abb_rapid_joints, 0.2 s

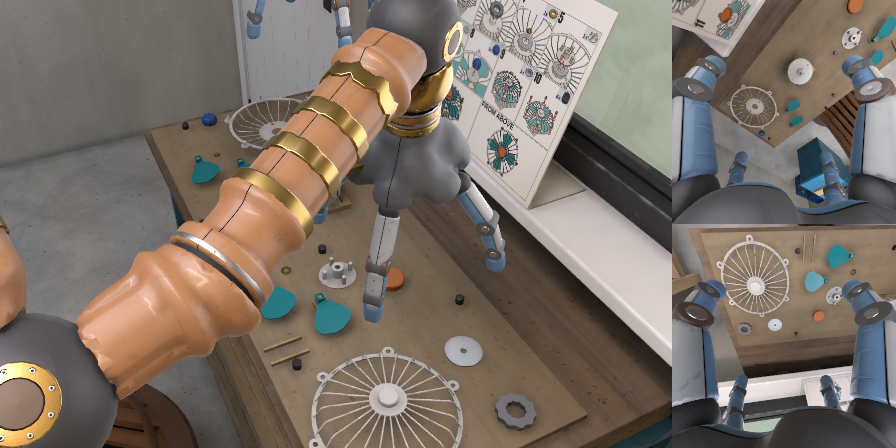R joints 85 51 -90 120 57 -99 -13, 556 -384 292, 11 12 -99, 72 67 16, 195, tips 0 -110 179, 109 0 179, 0 110 179, -109 0 179. L joints 30 100 -114 103 -85 65 -20, 657 92 356, 0 0 -100, 0 -100 0, 195, tips 0 110 179, 110 0 179, 0 -110 179, -110 0 179. Torso joints 573. Base. Camera 230 -881 819, 33 68 -65, 90 -43 0
T_ROB_R: MoveAbsJ [84.5,50.6,-89.9,119.6,57.2,-99.2,-13.3], vmax, fine, tool0;
T_ROB_R: g_MoveTo 195.4;
T_ROB_R: Set_thumb [0.0,-109.7,178.9];
T_ROB_R: Set_index [109.5,0.0,179.0];
T_ROB_R: Set_middle [0.0,109.5,178.9];
T_ROB_R: Set_ring [-109.5,0.0,179.0];
T_ROB_L: MoveAbsJ [30.2,100.0,-113.5,103.1,-85.1,65.1,-20.3], vmax, fine, tool0;
T_ROB_L: g_MoveTo 195.4;
T_ROB_L: Set_thumb [0.0,109.8,178.8];
T_ROB_L: Set_index [109.8,0.0,178.8];
T_ROB_L: Set_middle [0.0,-109.8,178.8];
T_ROB_L: Set_ring [-109.8,0.0,178.8];
Set_torso [573.1];
Set_base [0.0,0.0,0.0];

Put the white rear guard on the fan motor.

T_ROB_R: MoveAbsJ [83.7,51.9,-92.2,119.2,56.9,-99.5,-11.9], vmax, fine, tool0;
T_ROB_R: Set_thumb [0.0,-109.6,178.9];
T_ROB_R: Set_index [109.3,-0.1,179.0];
T_ROB_R: Set_middle [0.0,109.3,179.0];
T_ROB_R: Set_ring [-109.3,-0.1,179.0];
Set_base [0.0,-0.1,0.0];
